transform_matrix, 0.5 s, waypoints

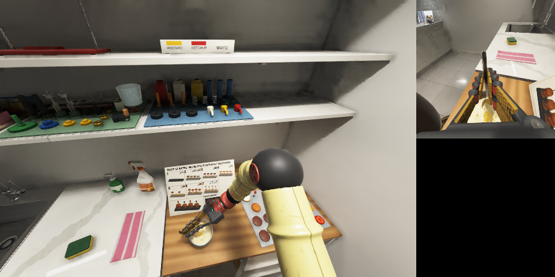R 356 270 130, -39 82 -42, 90 43 0, 9. Base. Camera 66 191 865, 82 -3 -57, -4 -100 0
matrix: -0.180 0.903 -0.391 0.356 0.380 0.430 0.819 0.270 0.907 -0.002 -0.421 0.130; gripper: 0.009
base: 0.000 0.000 0.000

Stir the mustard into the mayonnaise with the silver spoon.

matrix: -0.179 0.902 -0.393 0.358 0.387 0.432 0.815 0.234 0.905 -0.006 -0.426 0.129; gripper: 0.000
